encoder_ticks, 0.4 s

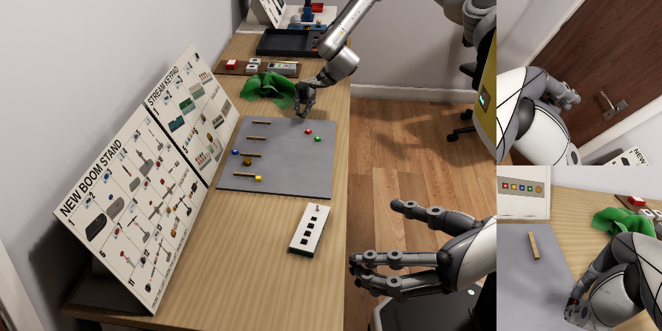R joints 70 89 -102 116 -148 51 -53, 520 -464 48, 19 17 -97, 68 -73 1, 2, tips 16 36 134, 17 62 136, 7 47 74, -11 45 66. L joints -12 42 58 136 -117 70 -88, 439 465 388, 84 -51 -20, -50 -86 10, 104, tips 9 10 133, 25 -112 135, 6 -113 135, -11 -113 131. Torso joints 692. Base. Camera 558 898 794, 9 -81 -58, -100 -8 -3
2840,3061,891,3363,366,2623,1445,2,16,36,134,17,62,136,7,47,74,-11,45,66,1911,2527,2710,3592,717,2841,1050,104,9,10,133,25,-112,135,6,-113,135,-11,-113,131,692,0,0,2048

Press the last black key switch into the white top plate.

2846,3067,893,3369,375,2626,1438,0,16,41,133,18,57,134,7,47,74,-11,45,66,1911,2527,2710,3592,717,2841,1050,104,9,10,133,25,-112,135,6,-113,135,-11,-113,131,692,0,0,2048
